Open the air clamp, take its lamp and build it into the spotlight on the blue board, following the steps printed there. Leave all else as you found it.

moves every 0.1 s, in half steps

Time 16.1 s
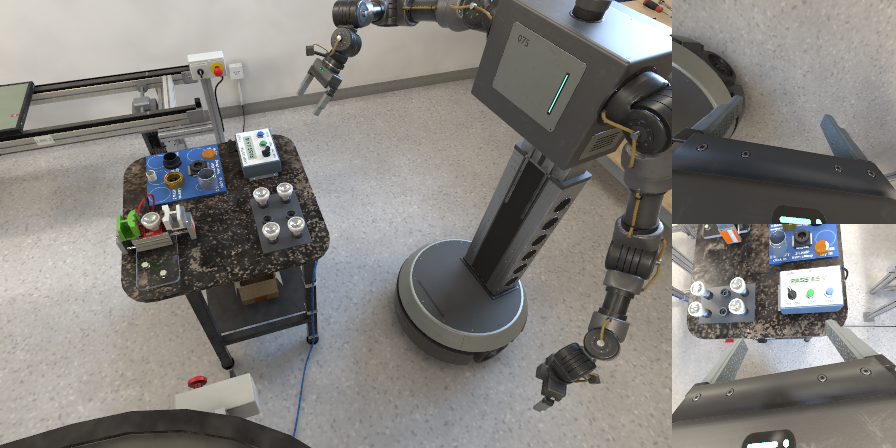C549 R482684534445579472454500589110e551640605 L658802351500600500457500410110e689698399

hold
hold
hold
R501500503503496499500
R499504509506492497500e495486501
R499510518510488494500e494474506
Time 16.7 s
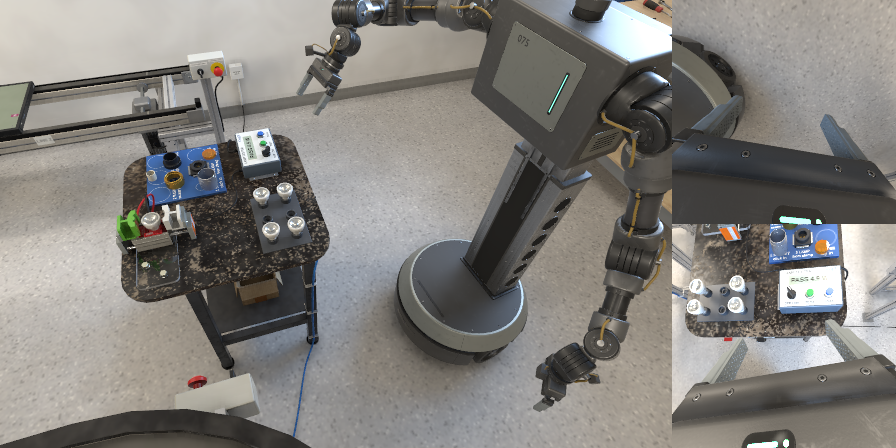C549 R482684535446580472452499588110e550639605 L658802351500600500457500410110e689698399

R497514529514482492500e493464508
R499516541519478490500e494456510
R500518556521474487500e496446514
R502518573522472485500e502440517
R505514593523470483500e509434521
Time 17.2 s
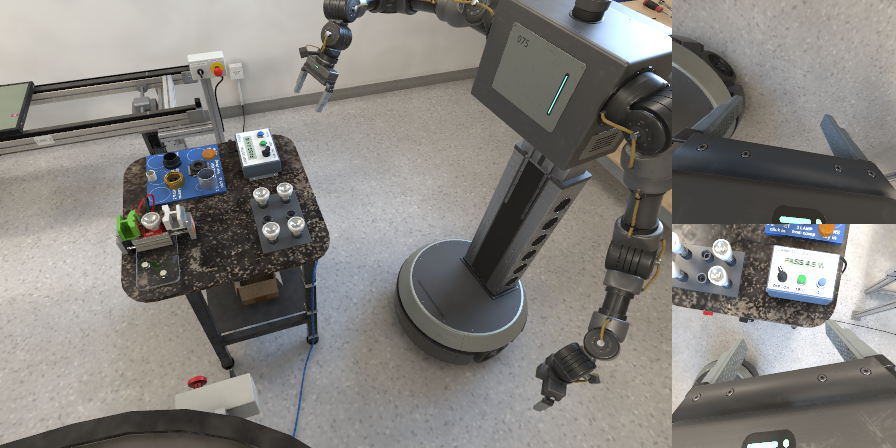C549 R482688546459588476436491576110e549628608 L658802351500600500457500410110e689698399

R511510610522470482500e515434522
R517504627517472482500e528436528
R525500641513476482500e535438532
R536496650509480484500
R547492656504482486500e554444531 Le502500501
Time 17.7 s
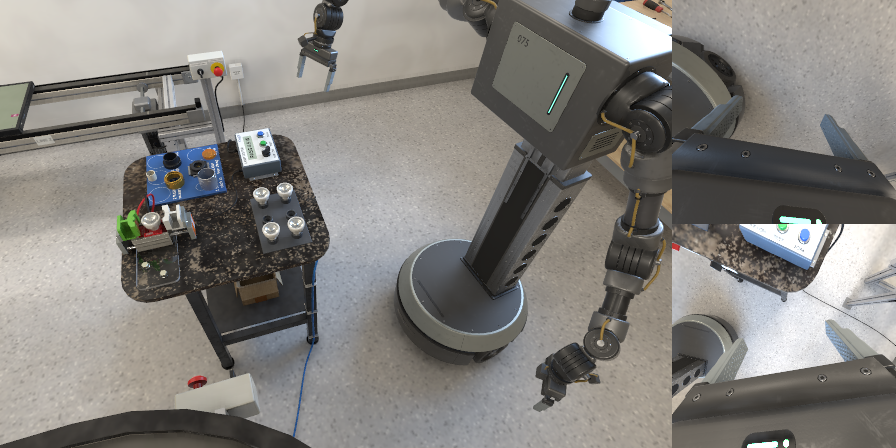C549 R485690573476595481421492560110e556612615 L658802351500600500457500410110e689698399

R559490654499484490500e562452533
R567490649492488493500e567468532
R580494645489490496500e573474530
R582498626487492499500e568486525
R582502610486496504500e571494525
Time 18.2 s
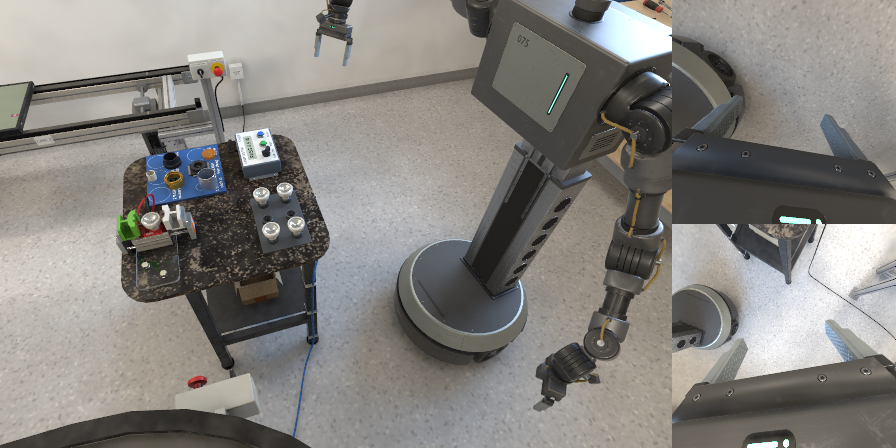C549 R503688612484595473414500550110e573604622 L658802351500600500457500410110e689698399

R578504593487498506500e565500519
R574506577487498506500e557506517
R565508560490498506500e546508513
R551510543492498507500e537508508
R537506528494500506500e529506505
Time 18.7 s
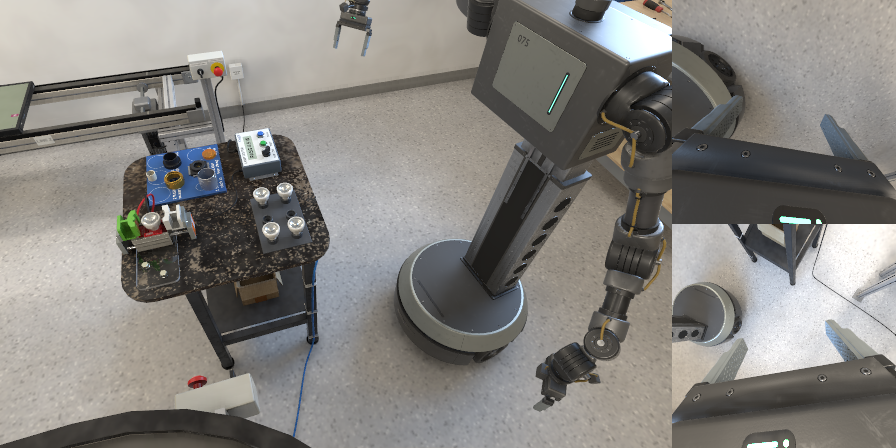C549 R519689630480591463413500549110e586605626 L658802351500600500457500410110e689698399

R522504515496500502500e514506504 Le500502500
hold
hold
hold
R500500500
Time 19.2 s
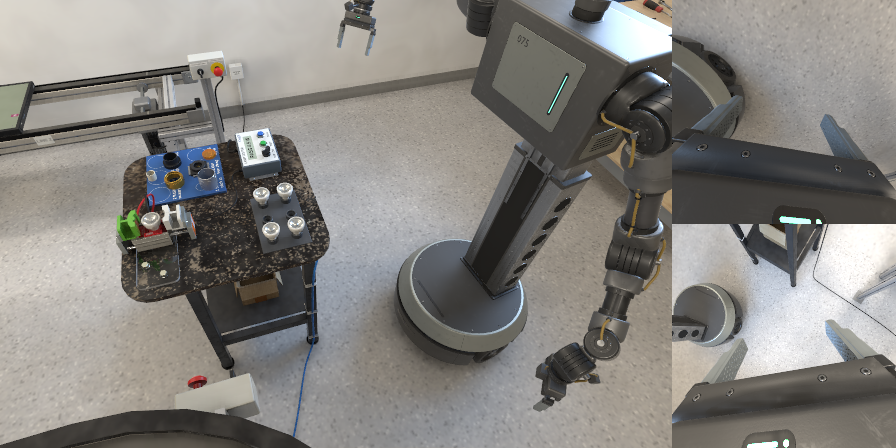C549 R522690631479590462413500549110e588606626 L658802351500600500457500410110e689698399

hold
B500500496
R500500500 B500500485
B500500469
R505500503 L498500499 B500500454
B500500443
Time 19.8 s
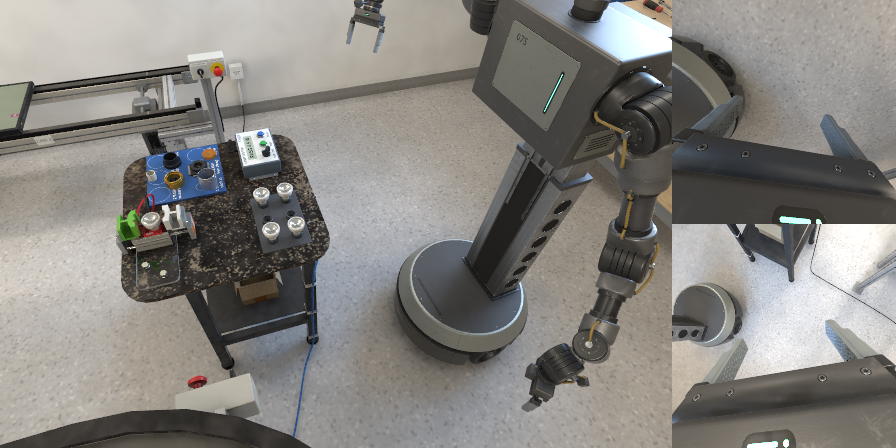C549 R534690641476590463417500555110e599606631 L648802351500600500450500413110e682698396

R505500503 L497500501 B500500433
B500500426
B500500423
B500500424
B500500428
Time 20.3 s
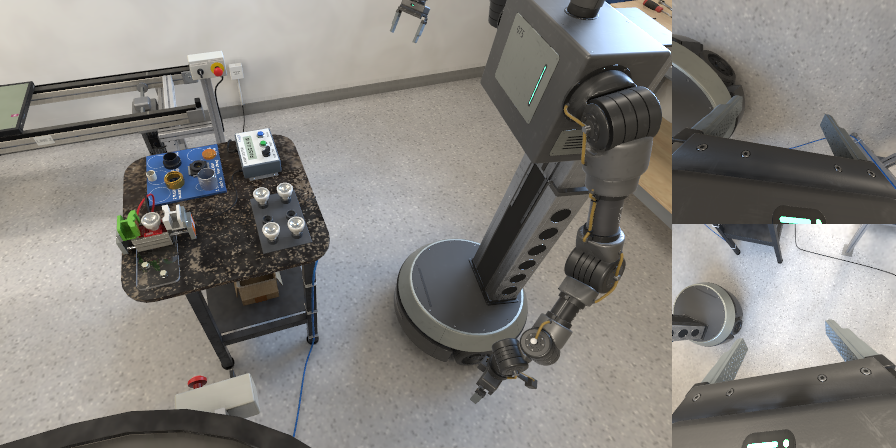C549 R579690665467590471434500575110e639606638 L614802355500600500430500429110e659698390

L500500500 B500500435
B499500444
B499500456
R498498499 B500500472
R496500500 L503500499 B501500487
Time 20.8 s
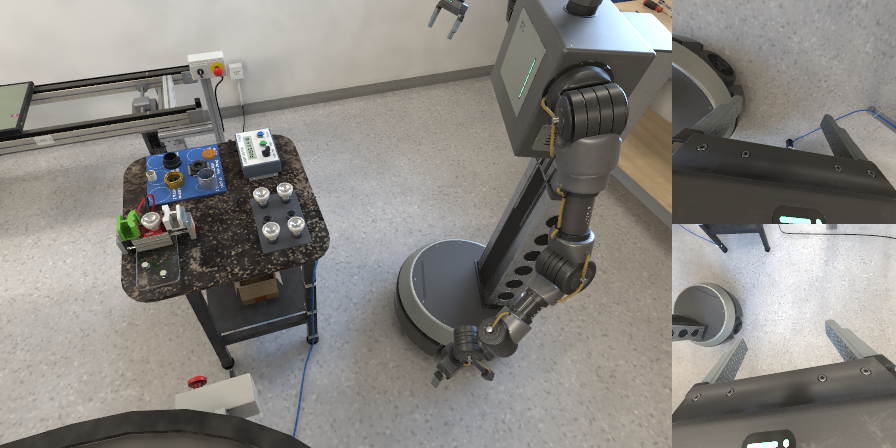C549 R613690674462590477448500585110e668606637 L592802363500600500418500442110e642698389

R492500498 L504500498 B505500496
R494500499 B514500497
L498500499 B525500494
B536500492
B546500489
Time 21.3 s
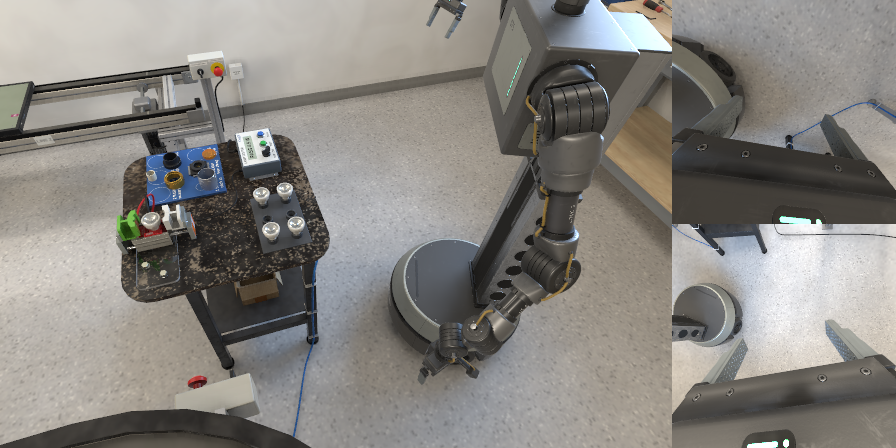C549 R609690676462590478450500587110e662606637 L580802366500600500417500445110e631698390

B555499486
B561499484
B567499483
B569499483
B571499481
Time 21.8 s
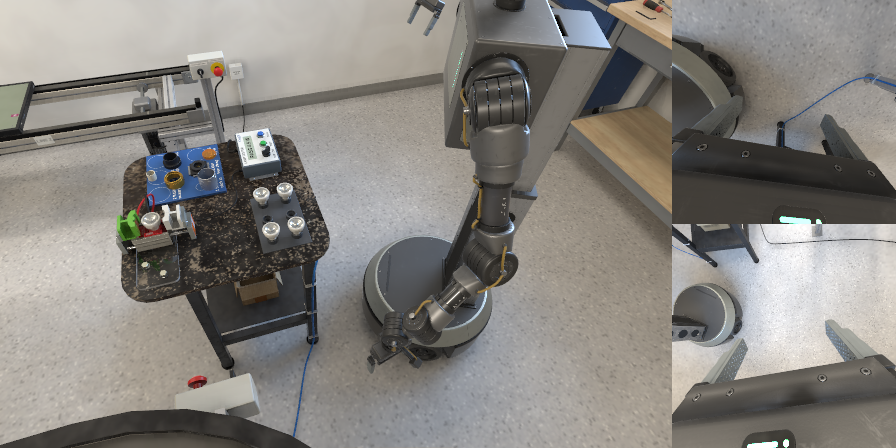C549 R588690681461590481455500590110e640606640 L542802374500600500413500450110e594698395

B570499481
B567499482
B562499483
B556499485
B547499487
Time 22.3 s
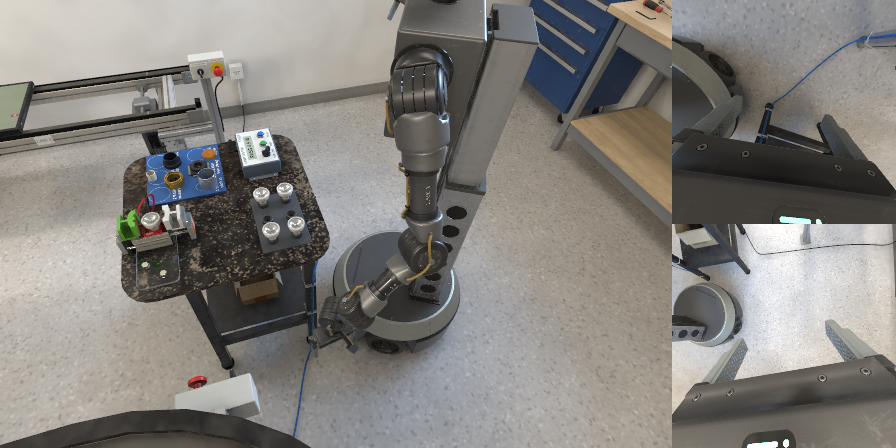C549 R568690689460590483461500592110e617606644 L502802385501600500410500455110e556698403

B538500490
B528500493
B517500495
B506500498
B500500505
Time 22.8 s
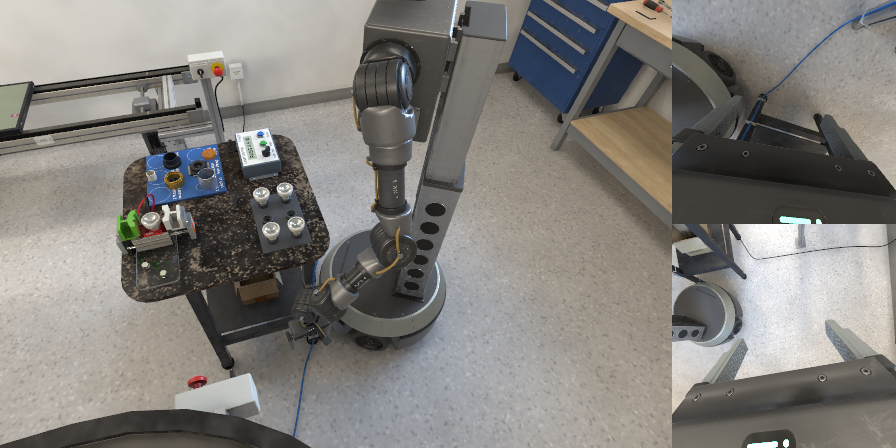C549 R559690692459590484463500593110e608606647 L487802390501600500409501457110e541698407

B499500513
B500500521
R493500500 B500500530
B500500538
L501500498 B500500545
